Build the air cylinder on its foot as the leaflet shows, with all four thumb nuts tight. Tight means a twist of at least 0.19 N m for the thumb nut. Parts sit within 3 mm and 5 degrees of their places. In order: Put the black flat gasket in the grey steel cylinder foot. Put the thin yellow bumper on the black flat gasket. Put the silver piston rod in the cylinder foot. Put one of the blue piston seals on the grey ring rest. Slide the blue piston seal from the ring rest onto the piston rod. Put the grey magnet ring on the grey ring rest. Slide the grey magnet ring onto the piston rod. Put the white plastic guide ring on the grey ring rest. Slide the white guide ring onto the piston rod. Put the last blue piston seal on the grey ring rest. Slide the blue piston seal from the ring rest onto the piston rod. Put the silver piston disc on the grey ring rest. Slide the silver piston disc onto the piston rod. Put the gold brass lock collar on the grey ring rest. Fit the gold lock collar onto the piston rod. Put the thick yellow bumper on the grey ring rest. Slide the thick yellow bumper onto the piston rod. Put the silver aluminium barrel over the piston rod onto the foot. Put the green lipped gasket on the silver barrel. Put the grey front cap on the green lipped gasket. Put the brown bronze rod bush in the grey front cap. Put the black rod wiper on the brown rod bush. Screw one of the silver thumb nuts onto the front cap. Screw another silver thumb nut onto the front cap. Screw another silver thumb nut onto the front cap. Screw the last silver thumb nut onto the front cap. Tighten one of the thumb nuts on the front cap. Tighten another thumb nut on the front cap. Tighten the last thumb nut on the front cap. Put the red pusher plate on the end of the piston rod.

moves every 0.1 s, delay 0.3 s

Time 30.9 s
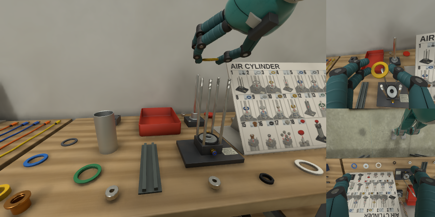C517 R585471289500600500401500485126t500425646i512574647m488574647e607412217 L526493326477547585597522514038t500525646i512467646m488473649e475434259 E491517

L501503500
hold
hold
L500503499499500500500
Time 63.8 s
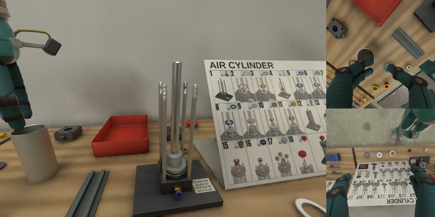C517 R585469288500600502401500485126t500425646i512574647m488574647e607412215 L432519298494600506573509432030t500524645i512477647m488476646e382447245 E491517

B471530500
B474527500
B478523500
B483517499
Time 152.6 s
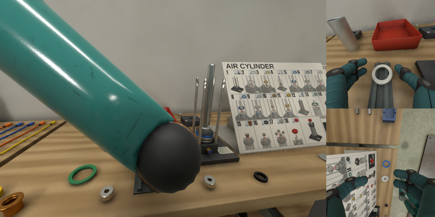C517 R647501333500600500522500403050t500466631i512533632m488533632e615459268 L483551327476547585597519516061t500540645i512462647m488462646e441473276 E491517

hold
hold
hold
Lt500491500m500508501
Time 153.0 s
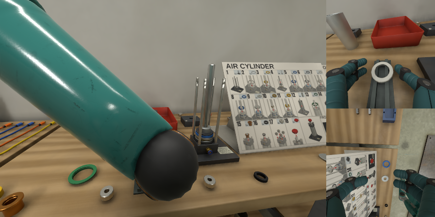C517 R647501333500600500522500403050t500466631i512533632m488533632e615459268 L483553327476547585597519516061t500540645i512462647m488462646e441474276 E491517

hold
Lm500508501
Lm500509500
Lm500509500
Lt500498500m500510499
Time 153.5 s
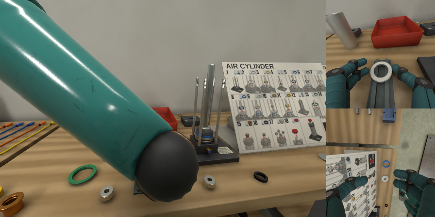C517 R647501333500600500522500403050t500466631i512533632m488533632e615459268 L483553327476547585597519516049t500532645i512462647m488469647e441474276 E491517

Lt500496500m500510499
Lt500494499m500510498
Lt500492499
Lt500490498
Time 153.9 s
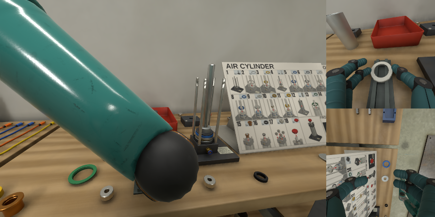C517 R647501333500600500522500403050t500466631i512533632m488533632e615459268 L483553327476547585597519516048t500533646i512462647m488473648e441474276 E491517

Lt500488498
hold
R500501500t500499501i500501501m500501501
R499509499500502500500 L500496501
R498517497500505500500 L501491501
R497523496500508500500 L501487500
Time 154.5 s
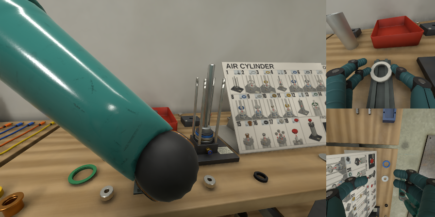C517 R647501333500600500522500403050t500466631i512533632m488533632e615459268 L483553327476547585597519516046t500530646i512462647m488471648e441474276 E491517

R495527495500510500500 L501485499
R493532494500511500500 L501483499
R493536492500513500500 L501480499
R493540491501516500500 L503478500
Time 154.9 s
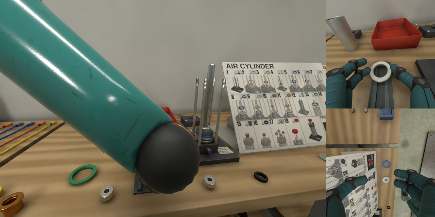C517 R646509332500600500514500401052t500465632i512534633m488534633e621463262 L483549327477547585597519516046t500530646i512462647m488471648e440471276 E491517

R491542491501517501500 L504477500
R491541491500516501500 L505474499
R492539492500515500500 L505472497
R492535492500513500500 L506470498
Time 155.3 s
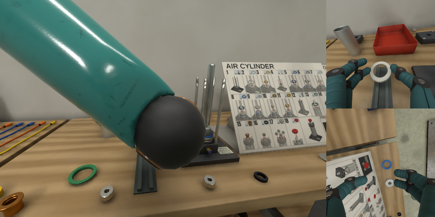C517 R643525328500600500492500400052t500465632i512534633m488534633e626468254 L484540327476547585597519516046t500530646i512462647m488471648e439464276 E491517

R493532491500511500500 L507469498
R494528492500509500500 L509468497e504476495
R495524494500507500500 L511466497
R498521496 L514463498
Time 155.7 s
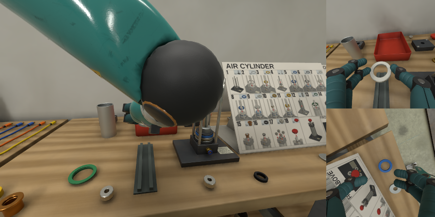C517 R639541325500600500471500404052t500465632i512534633m488534633e629472251 L486527326476547585597519516046t500530646i512462647m488471648e439455274 E491517

R500518497 L517463498500499500500
R500510498 L521460498
L524459498
R500500500 L528459499
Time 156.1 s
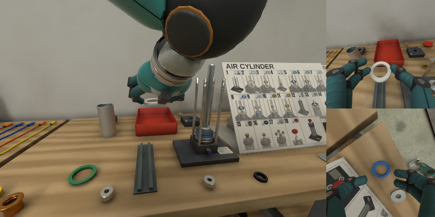C517 R637552322500600500464500407052t500465632i512534633m488534633e629475250 L492512325476547585597519516046t500530646i512462647m488471648e442445272 E491517

L532462499
L537470502
L541479505
L540490508
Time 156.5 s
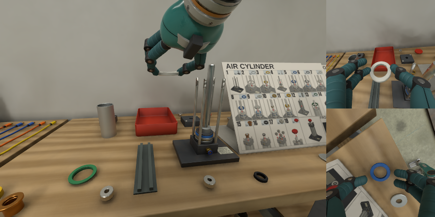C517 R637553322500600500464500407052t500465632i512534633m488534633e629475250 L503495324476547585597519517046t500530646i512462647m488471648e450437268 E491517

L536500508
R500500500 L525513506
L514521503
R500500500 L506523502
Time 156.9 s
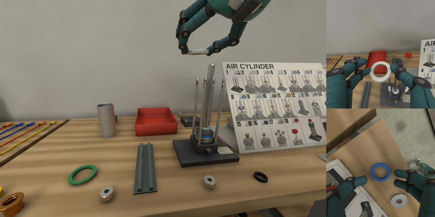C517 R637554322500600500464500407052t500465632i512534633m488534633e629475250 L520487326475547585597519517046t500530646i512462647m488471648e465439266 E491517

L503519501
L500512500
hold
hold
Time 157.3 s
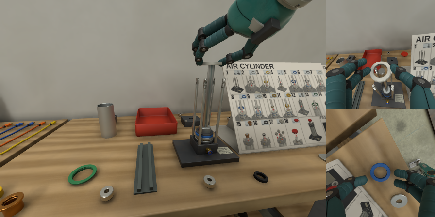C517 R637554322500600500464500407052t500465632i512534633m488534633e629475250 L526495328476547585597519517046t500530646i512462647m488471648e470445266 E491517

hold
hold
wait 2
R499499500
hold
